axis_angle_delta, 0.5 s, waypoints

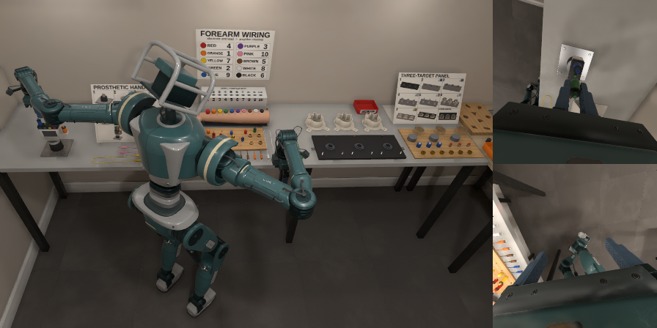R 290 -343 1022, 0 0 -100, -71 -70 0, 110. L -92 755 1025, 0 0 -100, 76 65 0, 17. Base. Camera -681 -781 2120, 60 38 -71, 58 -81 6

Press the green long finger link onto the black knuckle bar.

right position: 0.0 0.0 0.0
left position: 0.0 0.0 -1.0; rotation: -0.48 -0.79 0.39 0.1; gripper: 0.0
base: 0.0 0.0 0.0
